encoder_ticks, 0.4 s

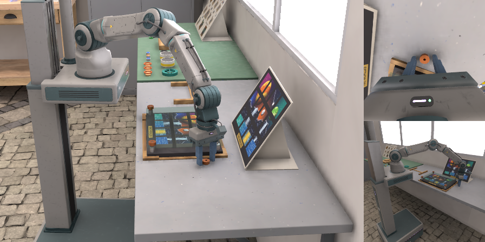R joints 36 69 -21 60 25 55 -5, 522 -478 16, 0 0 -100, -80 -60 0, 42. Torso joints 611. Base. Camera 507 -1942 822, -4 91 -41, 100 4 0
2454,2834,1804,2734,2329,2672,1988,42,611,0,0,2048

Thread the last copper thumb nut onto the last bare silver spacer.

2454,2834,1804,2734,2329,2672,1989,18,611,0,0,2048
